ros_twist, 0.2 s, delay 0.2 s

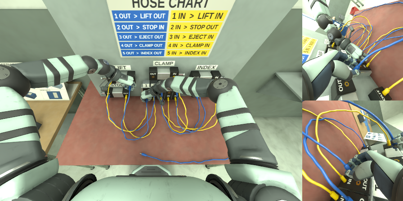R 570 34 931, 24 0 -97, 0 100 0, 8, tips 12 28 104, 21 48 105, 6 48 106, -8 37 46. L 566 129 1057, 23 0 -97, 1 100 0, 8, tips 12 -27 104, 20 -48 106, 4 -48 105, -8 -37 47. Base. Head 0 54. Camera 128 1 1546, 58 0 -81, 0 -100 0

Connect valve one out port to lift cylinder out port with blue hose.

right_twist: {linear: {x: 0.077, y: -0.002, z: -0.003}, angular: {x: 0.00, y: -0.11, z: -0.01}}
right_gripper: {position: 0.000}
right_thumb: {thumb_x: 0.000, thumb_y: 0.000, thumb_z: 0.000}
right_index: {index_x: 0.003, index_y: 0.007, index_z: 0.003}
right_middle: {middle_x: 0.000, middle_y: 0.000, middle_z: 0.000}
right_ring: {ring_x: 0.000, ring_y: 0.000, ring_z: 0.000}
left_twist: {linear: {x: 0.070, y: 0.004, z: -0.001}, angular: {x: 0.00, y: 0.06, z: -0.05}}
left_gripper: {position: 0.000}
left_thumb: {thumb_x: 0.000, thumb_y: -0.024, thumb_z: -0.010}
left_index: {index_x: -0.003, index_y: 0.012, index_z: -0.005}
left_middle: {middle_x: 0.000, middle_y: 0.010, middle_z: -0.004}
left_ring: {ring_x: 0.000, ring_y: 0.000, ring_z: 0.000}
cmd_vel: {linear: {x: 0.000, y: 0.000}, angular: {z: 0.00}}
head: {pan: 0.00, tilt: 0.00}
